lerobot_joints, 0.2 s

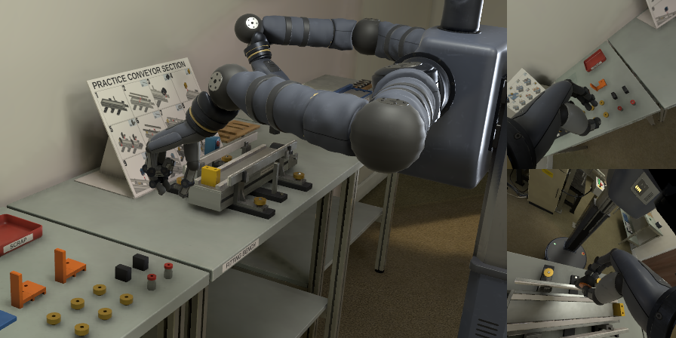R joints 88 33 -87 74 121 -108 -114, 503 -181 202, 1 0 -100, -94 34 -1, 18, tips 15 29 124, 23 63 125, 6 63 125, -10 43 56, -22 42 51. L joints 77 107 -77 131 73 -57 36, 392 432 220, 0 0 -100, -100 -9 0, 21, tips 15 -28 125, 24 -65 125, 6 -64 125, -10 -40 66, -21 -39 60. Torso joints 751. Base. Camera -268 1424 684, 43 -84 -33, -88 -48 7
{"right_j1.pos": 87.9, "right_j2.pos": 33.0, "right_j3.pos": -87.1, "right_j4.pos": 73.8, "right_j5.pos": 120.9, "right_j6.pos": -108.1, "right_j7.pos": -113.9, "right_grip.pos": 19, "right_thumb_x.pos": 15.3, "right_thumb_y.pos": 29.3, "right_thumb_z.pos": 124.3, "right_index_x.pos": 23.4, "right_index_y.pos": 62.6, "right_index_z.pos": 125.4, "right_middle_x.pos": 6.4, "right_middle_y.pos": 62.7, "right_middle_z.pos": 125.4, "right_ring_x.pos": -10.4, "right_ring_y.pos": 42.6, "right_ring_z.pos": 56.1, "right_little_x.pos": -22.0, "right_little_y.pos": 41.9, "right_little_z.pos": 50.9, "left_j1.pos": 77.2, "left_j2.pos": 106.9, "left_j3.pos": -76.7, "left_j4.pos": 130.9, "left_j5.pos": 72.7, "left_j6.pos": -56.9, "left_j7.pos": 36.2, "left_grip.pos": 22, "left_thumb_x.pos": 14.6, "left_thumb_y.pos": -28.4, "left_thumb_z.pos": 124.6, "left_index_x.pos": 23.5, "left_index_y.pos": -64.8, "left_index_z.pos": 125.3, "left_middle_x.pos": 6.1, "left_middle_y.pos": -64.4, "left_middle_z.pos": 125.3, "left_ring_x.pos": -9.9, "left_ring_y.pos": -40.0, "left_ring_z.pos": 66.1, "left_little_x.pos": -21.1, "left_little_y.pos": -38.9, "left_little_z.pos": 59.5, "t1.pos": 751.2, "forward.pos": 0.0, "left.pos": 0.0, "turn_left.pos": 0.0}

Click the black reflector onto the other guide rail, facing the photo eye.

{"right_j1.pos": 91.3, "right_j2.pos": 29.0, "right_j3.pos": -94.3, "right_j4.pos": 78.6, "right_j5.pos": 122.8, "right_j6.pos": -107.2, "right_j7.pos": -120.9, "right_grip.pos": 4, "right_thumb_x.pos": 16.2, "right_thumb_y.pos": 42.6, "right_thumb_z.pos": 120.8, "right_index_x.pos": 22.4, "right_index_y.pos": 55.1, "right_index_z.pos": 123.3, "right_middle_x.pos": 6.0, "right_middle_y.pos": 56.1, "right_middle_z.pos": 123.0, "right_ring_x.pos": -10.1, "right_ring_y.pos": 42.4, "right_ring_z.pos": 56.2, "right_little_x.pos": -21.4, "right_little_y.pos": 41.5, "right_little_z.pos": 51.2, "left_j1.pos": 77.2, "left_j2.pos": 107.0, "left_j3.pos": -76.6, "left_j4.pos": 130.9, "left_j5.pos": 72.8, "left_j6.pos": -57.0, "left_j7.pos": 36.2, "left_grip.pos": 22, "left_thumb_x.pos": 14.7, "left_thumb_y.pos": -28.3, "left_thumb_z.pos": 124.6, "left_index_x.pos": 23.3, "left_index_y.pos": -64.4, "left_index_z.pos": 125.2, "left_middle_x.pos": 6.1, "left_middle_y.pos": -64.3, "left_middle_z.pos": 125.2, "left_ring_x.pos": -9.9, "left_ring_y.pos": -40.5, "left_ring_z.pos": 65.5, "left_little_x.pos": -20.9, "left_little_y.pos": -38.8, "left_little_z.pos": 59.6, "t1.pos": 751.5, "forward.pos": 0.0, "left.pos": 0.0, "turn_left.pos": 0.0}
